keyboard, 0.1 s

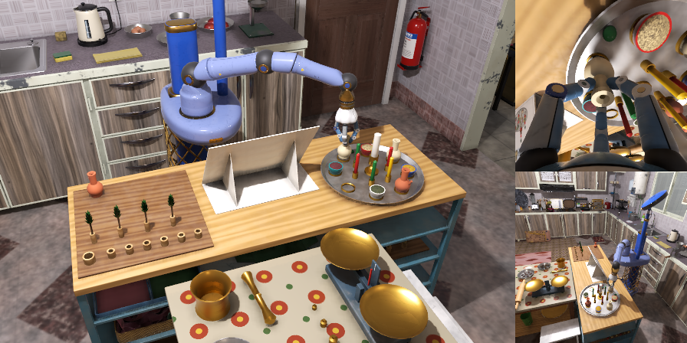R 365 1079 1691, 7 99 -10, 69 -11 -72, 18, tips 0 -18 146, 15 9 147, -14 8 146. Base. Camera 1176, 0 59 81, 100 0 0

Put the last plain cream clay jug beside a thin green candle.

> f2 s1 x15
